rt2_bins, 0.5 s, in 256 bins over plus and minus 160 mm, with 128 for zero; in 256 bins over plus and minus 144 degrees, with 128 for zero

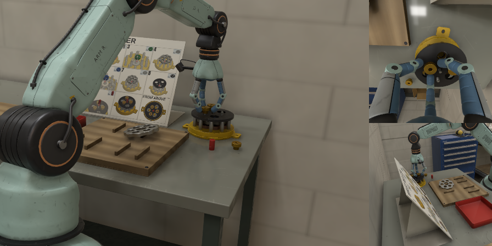R 465 -338 89, 0 -1 -100, 67 -75 1, 35, tips 0 -26 147, 22 12 146, -22 13 147. Base. Camera -703 -244 409, 95 -3 -31, -1 -100 6

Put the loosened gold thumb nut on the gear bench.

0 128 128 128 128 128 72 192 128 128 128 128 128 128 128 128 128 128 128 128
